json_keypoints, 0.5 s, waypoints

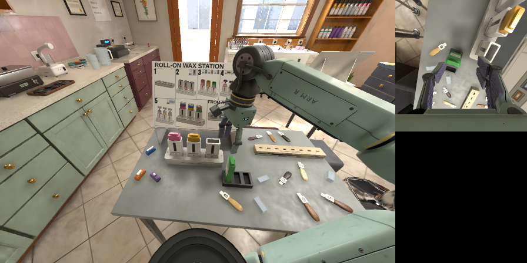R 565 -109 218, -2 7 -100, 97 25 0, 68. Base. Camera 241 0 538, 76 0 -65, 0 -100 0
{"arm": {"points": [567.3, -118.1, 338.0, 522.6, -120.4, 218.2, 608.2, -97.9, 218.5]}, "base": [0.0, 0.0, 0.000]}

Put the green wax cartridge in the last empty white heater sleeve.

{"arm": {"points": [540.0, -148.7, 312.1, 497.2, -128.8, 193.2, 585.4, -135.3, 193.2]}, "base": [-0.1, 0.0, 0.000]}
